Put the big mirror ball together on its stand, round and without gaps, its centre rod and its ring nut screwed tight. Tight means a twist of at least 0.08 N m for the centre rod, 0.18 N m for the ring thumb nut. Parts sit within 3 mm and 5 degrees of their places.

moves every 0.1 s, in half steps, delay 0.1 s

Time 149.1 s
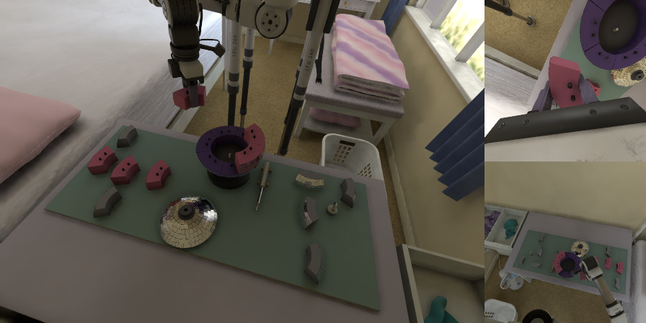C550 R470600389499600500543501410044e440554473

R566498497500540500500
R565498499500538500500
R563498502500538500500
R565500501500538498500
R567500501500540498500
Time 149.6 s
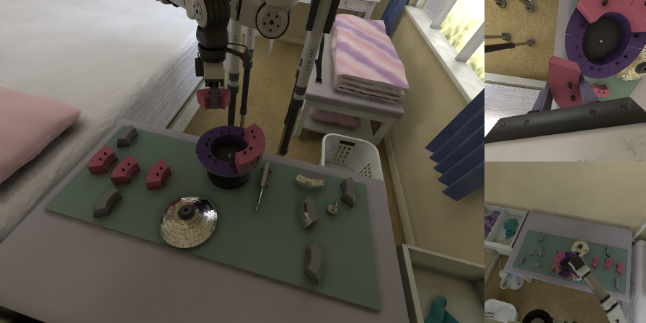C550 R486600389499600500511500401044e439548465

R565504501500540500500
R561510500500538500500
R547530492500530498500
R532550487500520498500
R516556489500510498500
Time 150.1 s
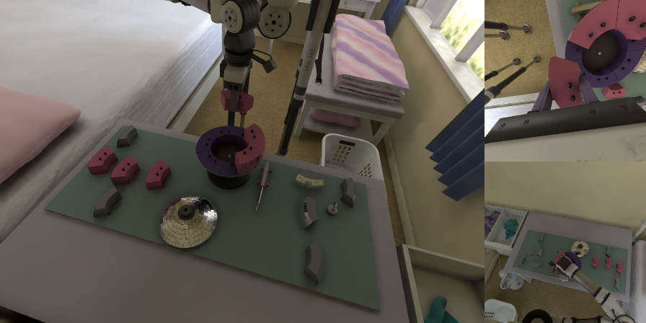C550 R502603389500600500479500402044e440543454

R505548493
R497530492
R496516490
R498508488
R498506490
